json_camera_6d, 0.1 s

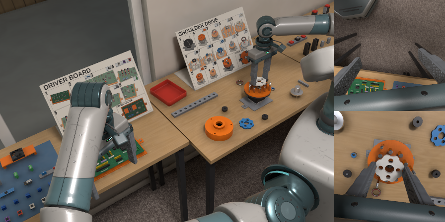R 413 -142 1500, 8 74 66, -83 41 -36, 60. L -137 168 865, 8 75 66, -63 55 -54, 128. Base. Camera 1046, -8 -74 -66
{"right": {"position": [0.413, -0.142, 1.500], "rotation": [0.545, 0.525, -0.654, -0.835, 0.414, -0.363], "gripper": 0.060}, "left": {"position": [-0.137, 0.168, 0.865], "rotation": [0.769, 0.377, -0.516, -0.634, 0.550, -0.544], "gripper": 0.128}, "base": [0.000, 0.000, 0.000]}

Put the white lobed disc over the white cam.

{"right": {"position": [0.413, -0.140, 1.501], "rotation": [0.545, 0.525, -0.654, -0.835, 0.413, -0.364], "gripper": 0.050}, "left": {"position": [-0.136, 0.167, 0.865], "rotation": [0.769, 0.377, -0.515, -0.634, 0.550, -0.544], "gripper": 0.128}, "base": [0.000, 0.000, 0.000]}
